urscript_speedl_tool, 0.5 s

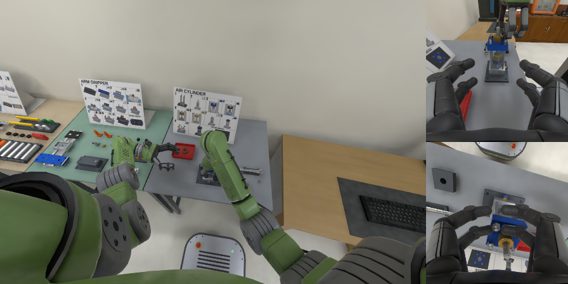R 3 686 313, 0 100 0, -99 0 -12, 12, tips 18 -14 130, 18 13 130, -18 14 130, -18 -15 130. L -193 675 387, 96 26 -14, -14 0 -99, 72, tips 18 44 147, 18 -44 147, -18 -43 147, -18 44 146. Base. Camera 835, 0 81 59, 100 0 0

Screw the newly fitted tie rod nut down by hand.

speedl(in_tool([-0.002, -0.008, 0.000, 0.00, 0.00, -0.49]), a=5) # right
rq_move(225) # right
set_thumb([0.000, 0.000, 0.000]) # right
set_index([0.000, 0.000, 0.000]) # right
set_middle([0.000, 0.000, 0.000]) # right
set_ring([0.000, 0.000, 0.000]) # right
speedl(in_tool([0.000, 0.000, 0.000, 0.00, 0.00, 0.00]), a=5) # left
rq_move(110) # left
set_thumb([0.000, 0.000, 0.000]) # left
set_index([0.000, 0.000, 0.000]) # left
set_middle([0.000, 0.000, 0.000]) # left
set_ring([0.000, 0.000, 0.000]) # left
set_base([0.000, 0.000, 0.000])
